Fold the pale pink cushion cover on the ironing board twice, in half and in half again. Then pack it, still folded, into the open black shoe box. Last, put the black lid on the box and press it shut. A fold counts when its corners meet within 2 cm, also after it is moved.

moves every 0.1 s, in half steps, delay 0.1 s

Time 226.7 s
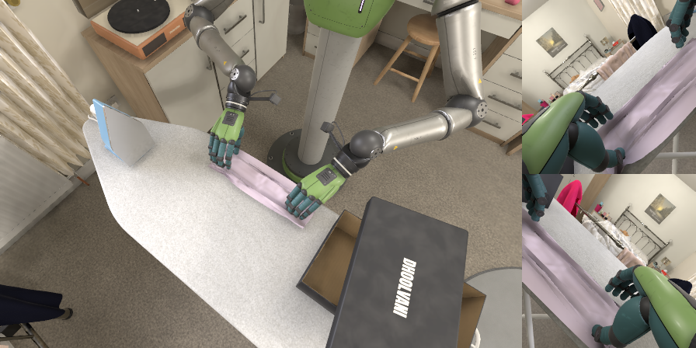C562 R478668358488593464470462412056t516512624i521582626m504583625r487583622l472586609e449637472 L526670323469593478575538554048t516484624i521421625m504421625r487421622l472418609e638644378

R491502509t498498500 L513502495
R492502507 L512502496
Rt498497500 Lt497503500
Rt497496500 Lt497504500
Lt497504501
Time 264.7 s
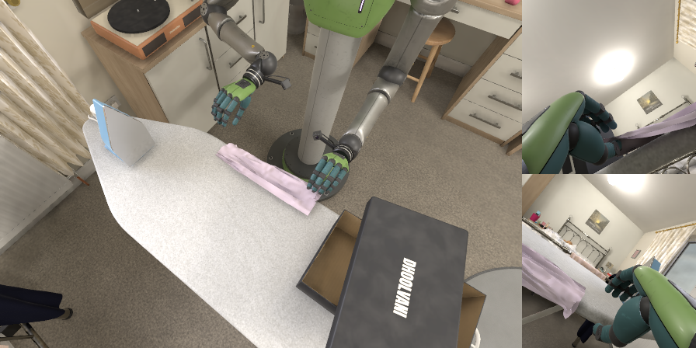C562 R475666389458571443457430443052t515514624i521581625m504581625r487581622l472583609e456649501 L534667334443525422514597520017t516471625i521442626m504438626r488438621l473434609e615673443

Lt499494499i500507499m500505500r500505500l500505500
Lt500493499i500508498m500505500r500505500l500505500
Lt500494499m500506499r500505500l500505500
Lm500506500r500505500l500505500
Lt500495500m500505500r500505500l500505500
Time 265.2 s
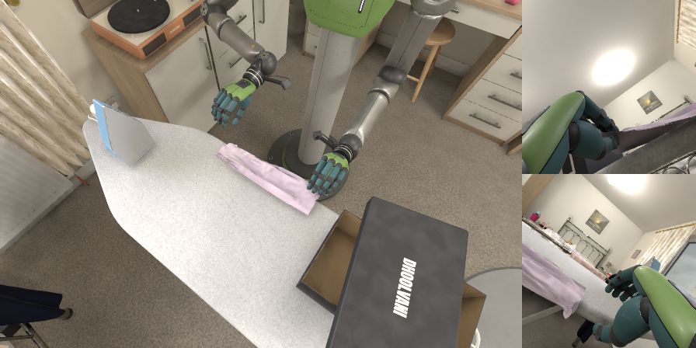C562 R475666389458571443457430443052t515514624i521581625m504581625r487581622l472583609e456649501 L534667334443525422514597520001t515464625i521450625m504446625r487445622l473442609e615673443

Lt500494500m500505500r500505500l500505500
Lt500493500r500505500l500506500
Lt501495498i500503499m500502499
Lt501488496i499507497m500503498
Lt502483494i499510496m500505497
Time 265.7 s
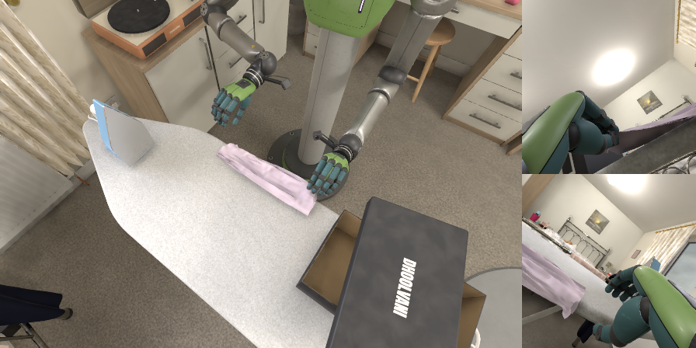C562 R475666389458571443457430443052t515514624i521581625m504581625r487581622l472583609e456649501 L534667334443525422514597520000t514463626i521449626m504451626r487453622l473450610e615673443

Lt502480493i499511495m500505497
Li499511496
L500502500
L500504500
L499504498
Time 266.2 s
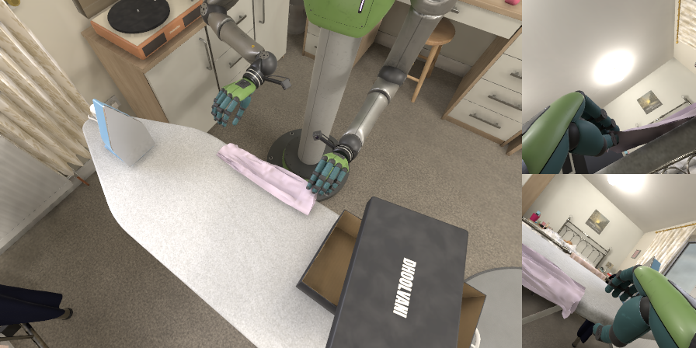C562 R475666389458571443457430443052t515514624i521581625m504581625r487581622l472583609e456649501 L534668334443525422514597520000t515462625i522450626m504451625r487453622l473451609e615673443

L499504498
L500504500
L500506500
L500506500
L500506500
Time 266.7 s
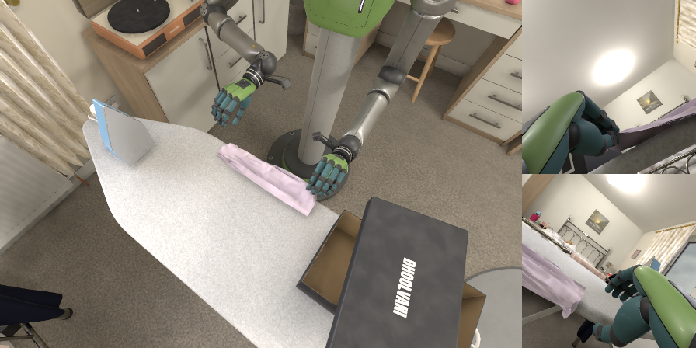C562 R475666389458571443457430443052t515514624i521581625m504581625r487581622l472583609e456649501 L534669334443525422514597520000t515462625i522450626m504451625r487453622l473451609e614673443

L501506502
L501508502
L501508502
L501506502
L501506502
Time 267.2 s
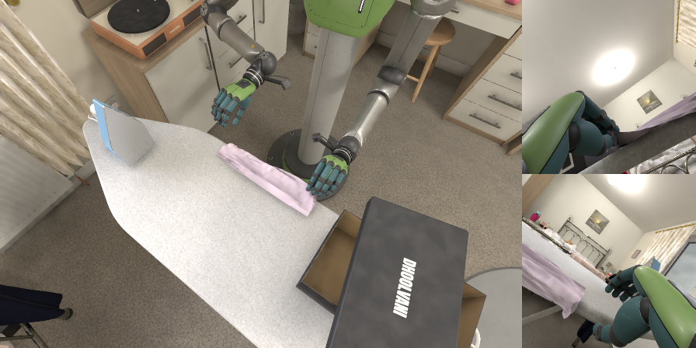C562 R475666389458571443457430443052t515514624i521581625m504581625r487581622l472583609e456649501 L534671334443525422514597520000t515462625i522450626m504451625r487453622l473451609e614673443

L501506502
L500506500
L500506500
L501508502
L503508501
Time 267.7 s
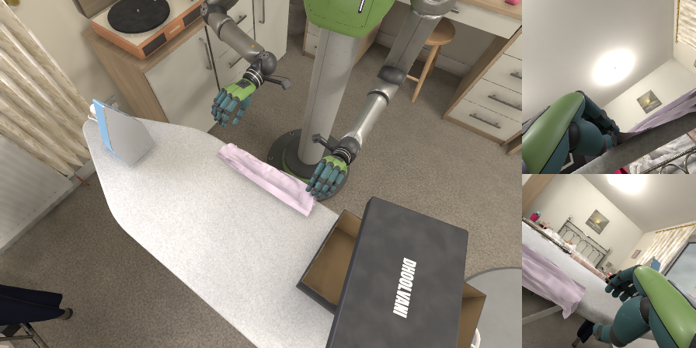C562 R475666389458571443457430443052t515514624i521581625m504581625r487581622l472583609e456649501 L534672334443525422514597520000t515462625i522450626m504451625r487453622l473451609e614673443

hold
L500504500
hold
hold
L498488501492500489500
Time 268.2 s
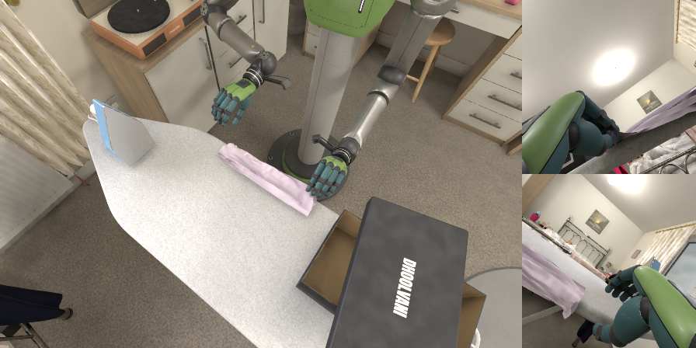C562 R475666389458571443457430443052t515514624i521581625m504581625r487581622l472583609e456649501 L534673335443524422514597520000t515461625i522450626m504451625r487453622l473451609e614673443

L496472505480500475500
L491454509469500464500
L486448512463502456500
L479446516459502454500
L473446521457502450500
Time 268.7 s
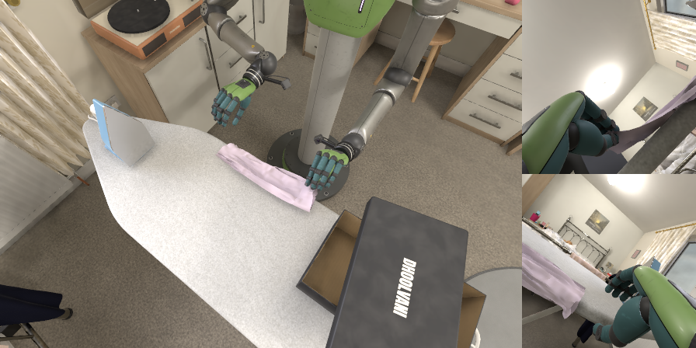C562 R475666389458571443457430443052t515514624i521581625m504581625r487581622l472583609e456649501 L533666336447522418533594504000t515462625i522450626m504451625r487453622l473451609e620672440

L465448528456504449500
L458452532456504449500
L451458536458504448500
L450464538459504449500
L469480523474504469500
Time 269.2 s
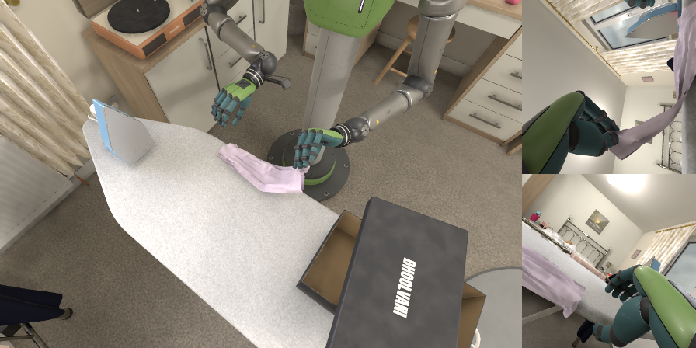C562 R475666389458571443457430443052t515514624i521581625m504581625r487581622l472583609e456649501 L524652342453511413571563469000t514461625i522450626m504451625r487453622l473451609e633669425

L490494507
hold
hold
hold
L500500500499500498500
